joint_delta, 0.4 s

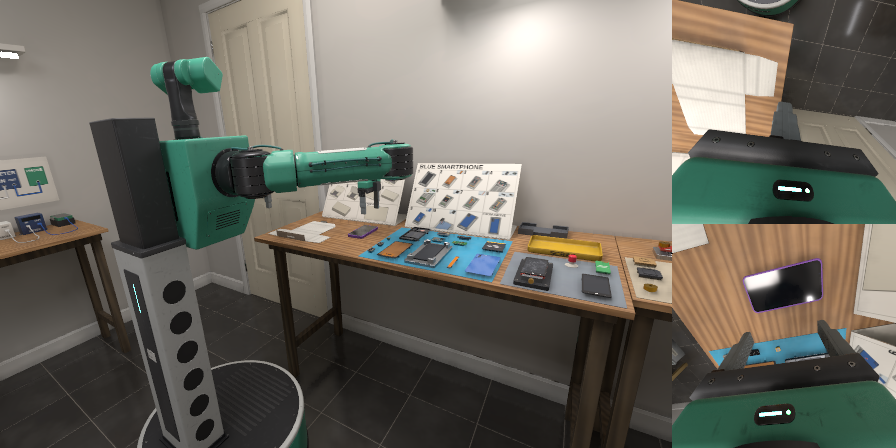R joints 90 45 -93 91 -90 87 -44, 643 -267 116, 0 0 -100, 100 -1 0, 95. L joints 104 46 -109 118 95 -78 70, 502 191 122, 0 0 -100, 1 100 0, 0. Torso joints 584. Base. Camera -509 -950 449, 77 58 -28, 58 -81 -7

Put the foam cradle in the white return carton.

R500501500500500500500500 L500500500501500500501501 B517425502
